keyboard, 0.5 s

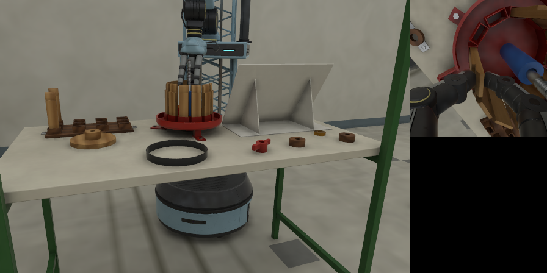R -44 140 1295, -1 100 -8, -18 -8 -98, 3, tips 0 -14 175, 30 94 176, 0 12 178, -30 106 172. Base. Camera 1063, 0 28 96, 100 -2 0

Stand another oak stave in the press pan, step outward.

> r3 z4 thumb 0 -10 3 middle 0 16 6 ring 0 -2 2
